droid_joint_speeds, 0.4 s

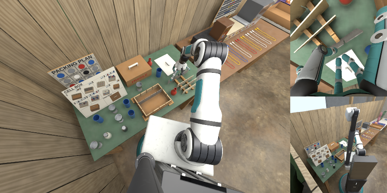R joints -5 63 73 0 44 -42, 702 58 122, 0 0 -100, 69 73 0, 20, tips 0 -18 147, 113 -36 129, 10 14 146, -11 15 147, -112 -36 130. Torso joints 861. Base. Camera 3 202 965, 41 10 -90, 24 -97 0

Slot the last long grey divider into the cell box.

[0.05, 0.27, -0.31, -0.01, 0.06, -0.05, 0.87, 0.000, 0.000, 0.000, 0.000, 0.000, 0.000, 0.000, 0.000, 0.000, 0.000, 0.000, 0.000, 0.000, 0.000, 0.000, 0.000, 0.000, 0.000, 0.000]
